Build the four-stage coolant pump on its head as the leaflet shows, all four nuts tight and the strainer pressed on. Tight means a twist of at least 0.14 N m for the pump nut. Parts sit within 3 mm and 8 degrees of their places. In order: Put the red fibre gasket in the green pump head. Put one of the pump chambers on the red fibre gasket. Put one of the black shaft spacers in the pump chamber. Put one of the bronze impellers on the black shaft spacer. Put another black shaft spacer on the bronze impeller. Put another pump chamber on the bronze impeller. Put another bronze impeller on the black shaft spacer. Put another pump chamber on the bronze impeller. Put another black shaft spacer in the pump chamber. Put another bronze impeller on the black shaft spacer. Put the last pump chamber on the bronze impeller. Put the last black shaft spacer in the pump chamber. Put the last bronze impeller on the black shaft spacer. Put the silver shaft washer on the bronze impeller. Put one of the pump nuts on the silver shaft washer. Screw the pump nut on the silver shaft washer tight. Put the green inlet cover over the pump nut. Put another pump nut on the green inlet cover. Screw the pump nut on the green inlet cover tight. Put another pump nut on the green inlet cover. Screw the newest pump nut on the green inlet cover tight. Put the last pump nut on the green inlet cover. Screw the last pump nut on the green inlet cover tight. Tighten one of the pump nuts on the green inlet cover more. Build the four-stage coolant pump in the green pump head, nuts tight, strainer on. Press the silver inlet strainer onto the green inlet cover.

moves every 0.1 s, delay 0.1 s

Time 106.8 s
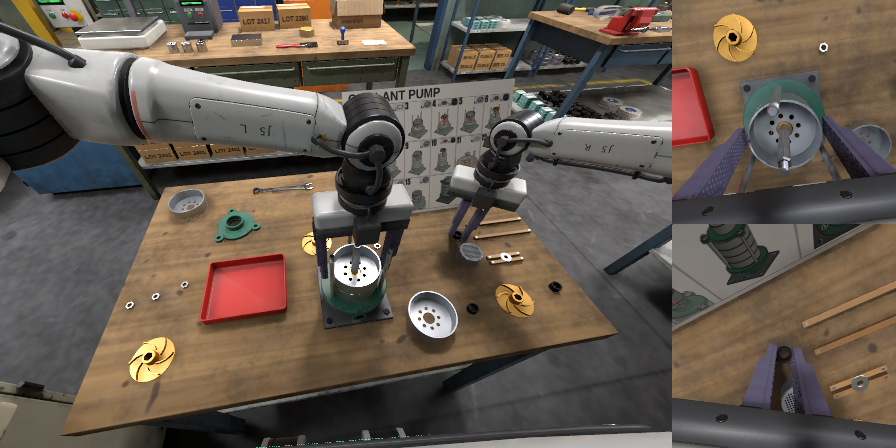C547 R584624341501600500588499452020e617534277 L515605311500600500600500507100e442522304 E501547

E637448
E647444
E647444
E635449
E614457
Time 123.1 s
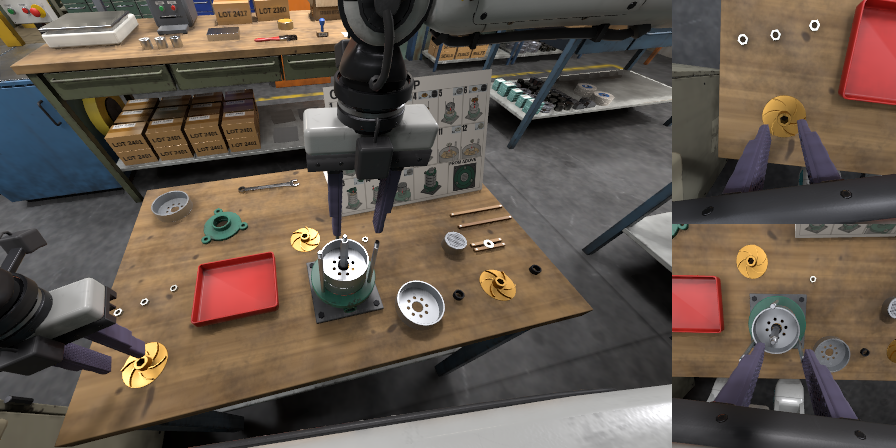C550 R509577311500600500600500506051e583506301 L416614275500600500588500547036e363531223 E493550

R522500493500518499500
R522501492500517500510
R522501492499517500500e521497488
R521500492499517500509
R521500492500517500500
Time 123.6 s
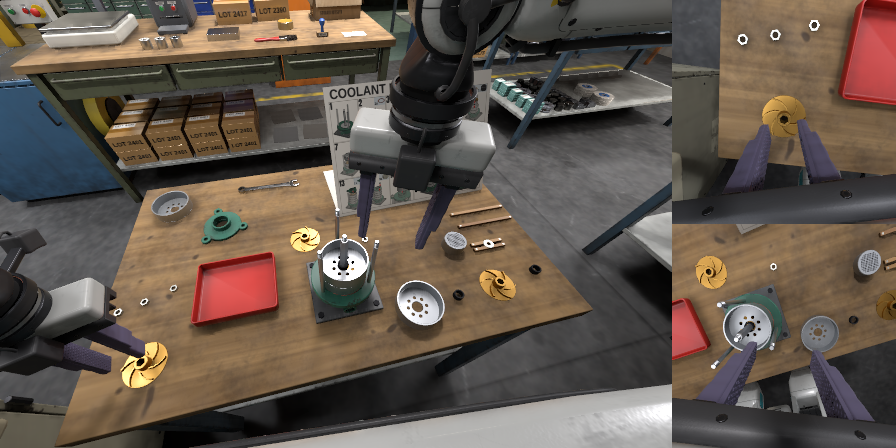C550 R521577306500600500596500472079e595505296 L416614275500600500588500547036e363531223 E493550

R522500493500517499510
R522500493499517499500
R521500493500517500510
R522500493500517500500
R522501494500517500506
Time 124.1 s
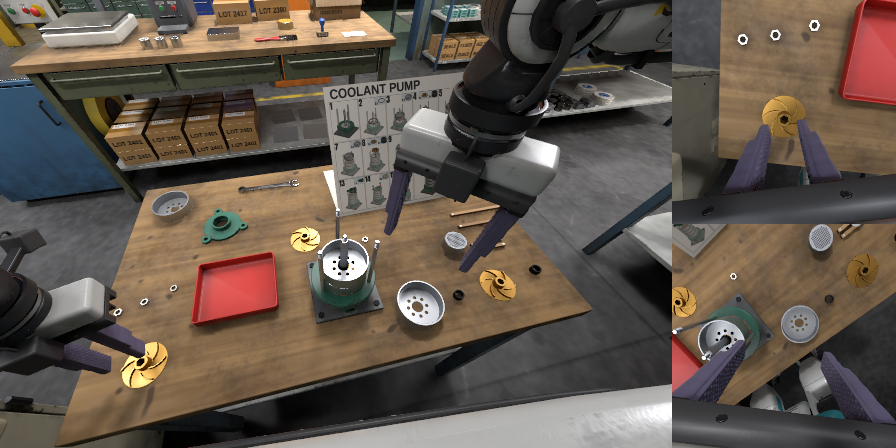C550 R535577302500600500579500439100e609506287 L416614275500600500588500547036e363531223 E493550

R518507495499515499500e515503487
R514514496499512499500
R508524498
R504533500500501500500
R501538500 L500503501
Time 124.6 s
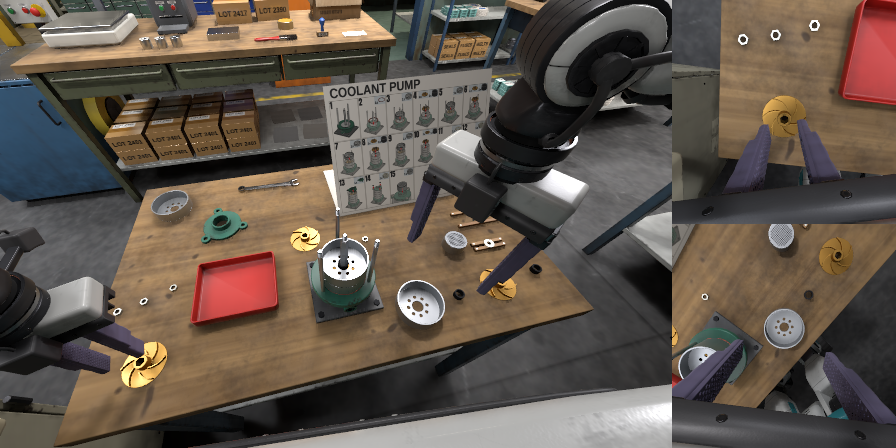C550 R541585300500600499568499426106e614509283 L416613275500600501588500547036e363531223 E493550

R500538500 L500507501
R500538500e496511509 L500511501
R500538500 L500513501e500504505
R500538500 L500514501
R499537500 L500515501e500507504
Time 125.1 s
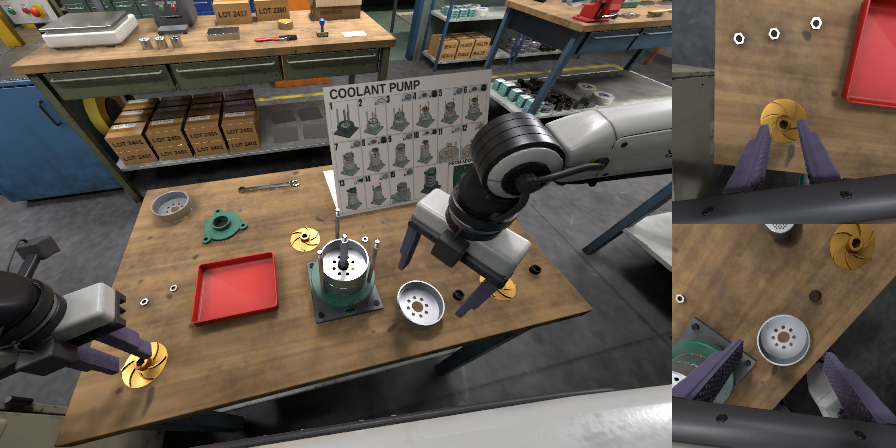C550 R541607300501600499568499426106e612517288 L416619275500600500588500547036e363531225 E493550

R499534500 L500513501
R500530499 L501511499
R501523499 L501508500
R500516500 L500506500e500504502
R500508500
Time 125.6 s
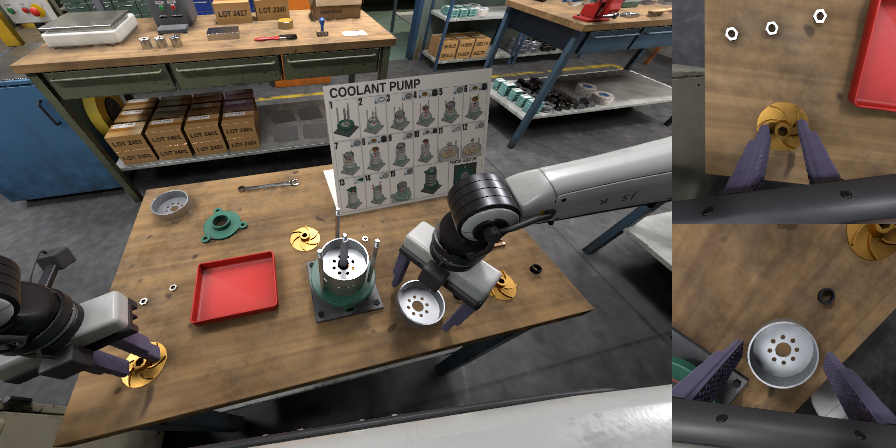C550 R541622300500600499568499427106e610525292 L416624275500600500588500547036e363533227 E493550

hold
R500500500 L500500500
hold
L500500500500500501492
L500500499
L500500499500500500500
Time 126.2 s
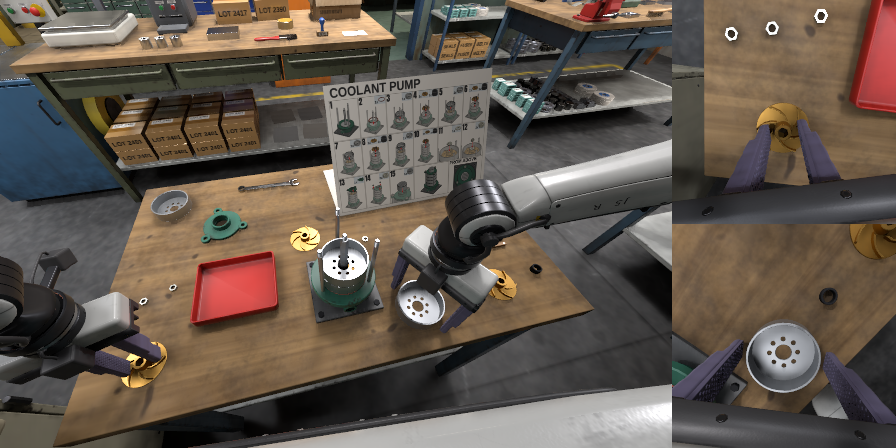C550 R541624300500600499568499427106e610527293 L416625275500600500588500547036e363534228 E493550

L499500499
hold
hold
L500500500500500500491
hold
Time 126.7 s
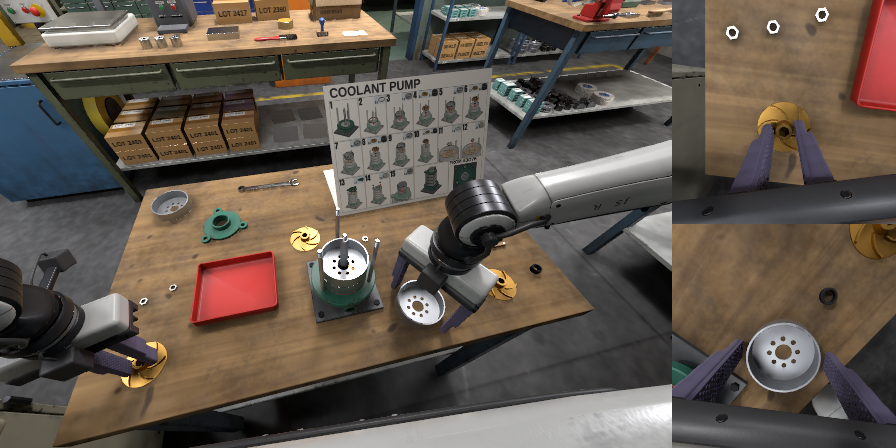C550 R541624300500600499568499426106e610527293 L416625275500600500588500547028e363534227 E493550

hold
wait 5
L500492500
L500482500e499504492
Re498497501 L501472499
L503466499
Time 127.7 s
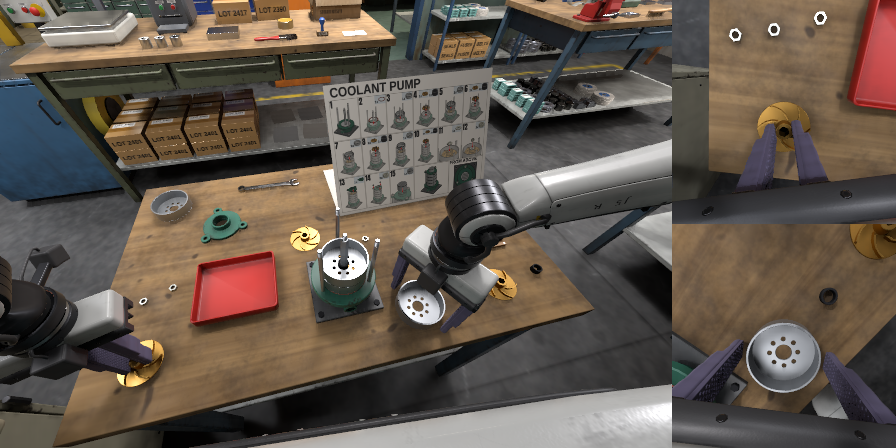C550 R541623300500600499568499426106e610526293 L416621275500600501588500547021e363534225 E493550

L506465503
L510468505500501500500
L517472509500503500500e503489524
L524476511499504500500
L527479512499504500500
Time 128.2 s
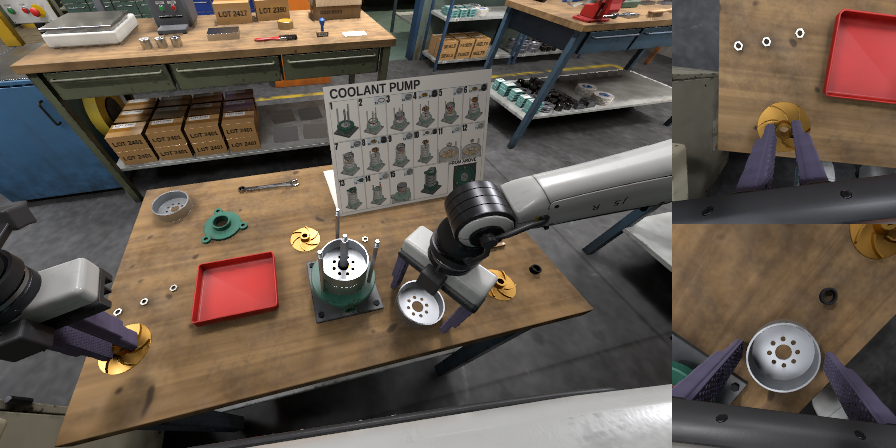C550 R541625300500600499568499427106e609527293 L422603278500600501590500544021e364530233 E493550

L527478513500504500500e512479534
L527477512500504500500
L526476512500504500500
L526476513500504499500
L526478513500504499500
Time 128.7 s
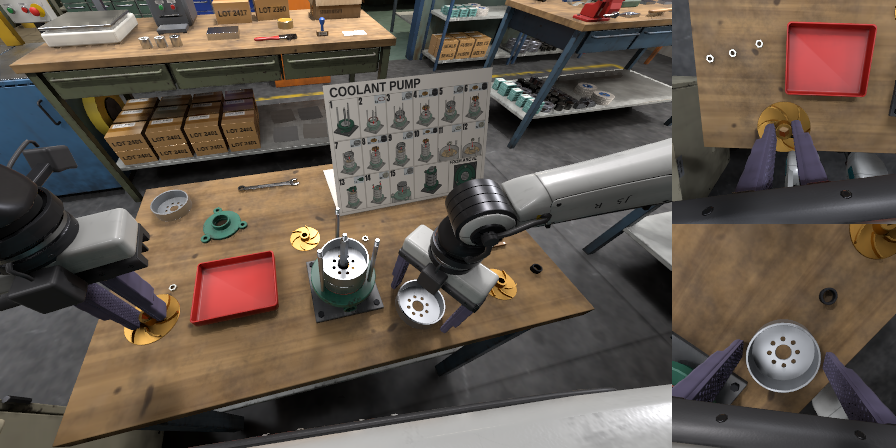C550 R541624300500600499568499426106e609526293 L436590284499600500593501538021e371519248 E493550

L526478512501504499500
L527478512501504500500
L528478511500504500500e522480523
L528479511500503500500
L530485512500503499500
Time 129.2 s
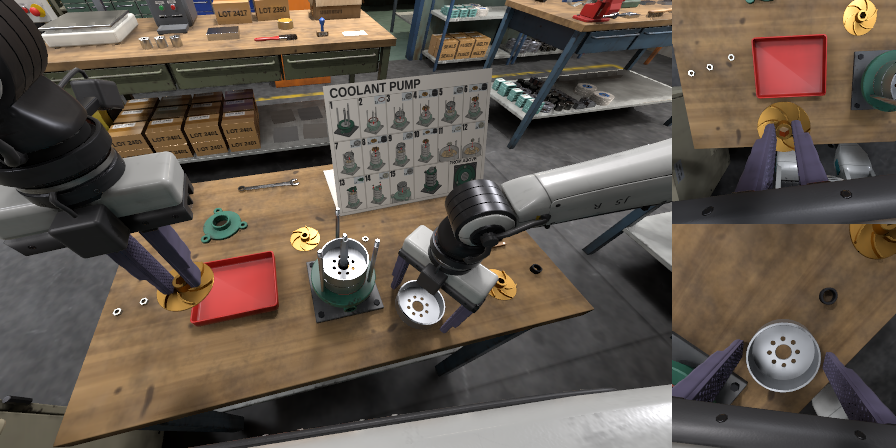C550 R541624300500600499568499427106e609526293 L452577291499600500595501530021e385507265 E493550

L532492513
L533497515500502500500e529491522
L534499516
L535499515501502499500
L535498515501502499500
